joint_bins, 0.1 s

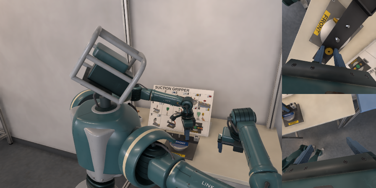R joints 82 82 -64 127 -87 83 18, 399 -300 1104, 34 18 -92, 47 -88 1, 110. L joints 84 18 -97 72 -93 80 -164, 539 79 921, 0 0 -100, 61 79 0, 31. Torso joints 439. Base. Camera -257 -634 1644, 52 76 -39, 81 -59 -6

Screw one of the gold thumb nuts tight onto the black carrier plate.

128 128 128 128 128 128 128 255 129 128 127 128 129 127 168 72 128 128 128 128
